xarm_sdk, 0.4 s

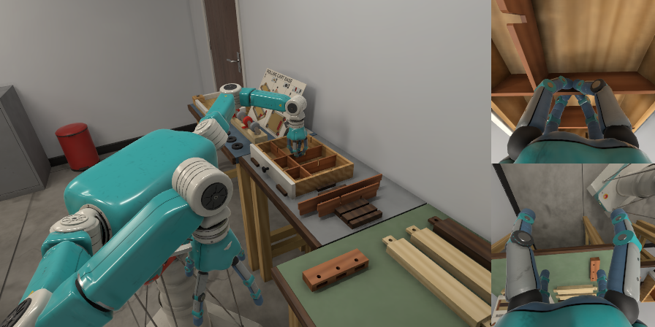R 427 -247 248, 0 0 -100, 0 100 0, 126, tips 0 -73 123, 72 0 123, 0 72 123, -72 0 123. L 270 575 54, 4 -4 -100, -7 100 -4, 5, tips 0 8 122, 9 0 122, 0 -10 122, -9 0 123. Base. Camera 679 -535 710, -45 74 -50, 88 47 -10
right.set_servo_cartesian([427.3, -247.3, 248.2, 180.0, -0.1, 180.0])
right.set_gripper_position(850)
right.move_thumb(0.0, -72.6, 123.2)
right.move_index(72.4, 0.0, 123.3)
right.move_middle(0.0, 72.4, 123.3)
right.move_ring(-72.4, 0.0, 123.3)
left.set_servo_cartesian([269.7, 575.2, 54.3, -177.7, 1.9, -175.7])
left.set_gripper_position(31)
left.move_thumb(0.0, 8.0, 121.9)
left.move_index(9.0, 0.0, 122.0)
left.move_middle(0.0, -10.0, 122.4)
left.move_ring(-9.4, 0.0, 122.5)
base.move(0.0, 0.0, 0.0)

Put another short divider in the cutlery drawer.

right.set_servo_cartesian([427.4, -246.7, 248.5, 180.0, -0.1, 180.0])
left.set_servo_cartesian([270.2, 575.0, 55.0, -177.6, 1.8, -175.6])
left.set_gripper_position(94)
left.move_thumb(0.0, 13.5, 122.6)
left.move_index(14.6, 0.0, 122.3)
left.move_middle(0.0, -15.2, 123.0)
left.move_ring(-14.7, 0.0, 123.2)
